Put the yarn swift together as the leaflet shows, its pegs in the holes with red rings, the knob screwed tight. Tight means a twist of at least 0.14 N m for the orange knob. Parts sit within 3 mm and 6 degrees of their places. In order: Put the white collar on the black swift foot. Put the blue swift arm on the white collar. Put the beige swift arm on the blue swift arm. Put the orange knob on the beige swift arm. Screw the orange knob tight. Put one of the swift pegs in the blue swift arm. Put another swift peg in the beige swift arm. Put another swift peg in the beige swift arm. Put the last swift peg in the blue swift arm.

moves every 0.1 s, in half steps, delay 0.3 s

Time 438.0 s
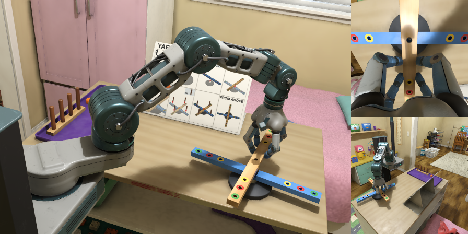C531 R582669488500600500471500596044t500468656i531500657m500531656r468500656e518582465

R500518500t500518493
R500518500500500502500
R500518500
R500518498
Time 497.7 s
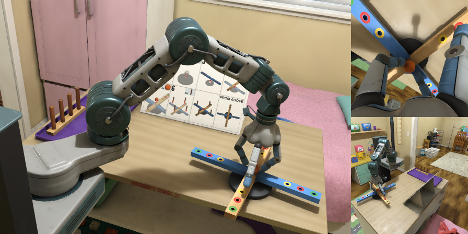C531 R574673472500600500594500467038t500472657i624500638m500529658r376500638e511575462

R498508500500438500500
R498508500500438500500
R500506500500440500500
R500506500500440500500
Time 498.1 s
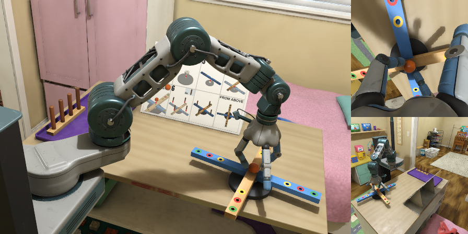C531 R574673472499600500599501513038t500472657i624500638m500529658r376500638e511575461

R500508500500452500500
R500508500500476500500
R500508500
R500508500
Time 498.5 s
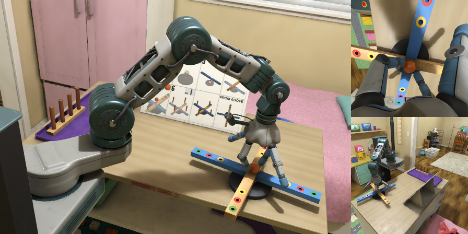C531 R574673472499600499584501554038t500472657i624500638m500529658r376500638e512574460

R500508500
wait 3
Rt500504501m500495500
hold
Rt500504500m500495500
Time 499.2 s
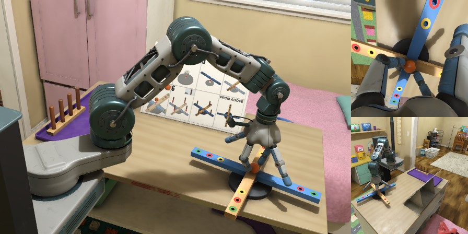C531 R574673472499600499580501559038t500472657i624500638m500529658r376500638e512574460

Rt500506500m500495500
Rm500495500
Rt500501500m500499500
Rt500503498i499500501m500494497r501500501
Rt500505497i496500504m500492496r504500504
